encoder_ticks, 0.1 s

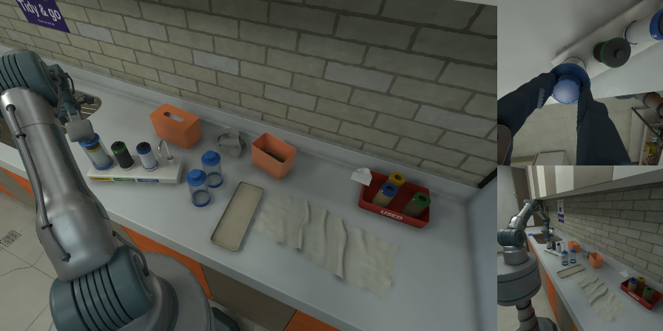R joints -63 54 68 0 58 -100, 348 618 209, 0 0 -100, -30 -95 0, 40. Torso joints 391. Base. Camera 49 -263 901, 56 33 -76, 53 -85 1
1333,2663,2818,2045,2710,916,40,391,0,0,2048

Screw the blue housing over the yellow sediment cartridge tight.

1330,2664,2817,2049,2711,1087,31,391,0,0,2048
